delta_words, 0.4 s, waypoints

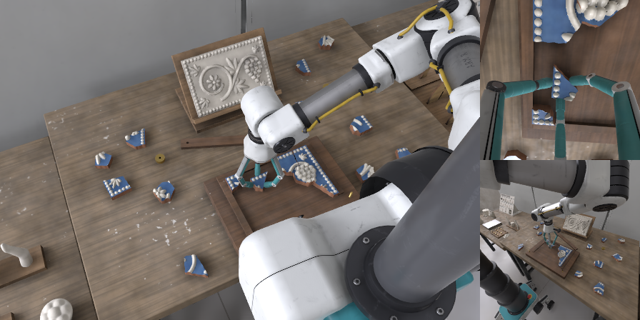R 50 950 555, 0 100 0, 2 0 -100, 28, tips 0 -18 198, 20 12 199, -17 11 199. Base. Camera 997, 0 84 55, 100 0 0

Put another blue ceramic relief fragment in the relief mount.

R left 1 down 3 near 1 tipaway 0 close 14t500503499i494497498m506498498 B500500500
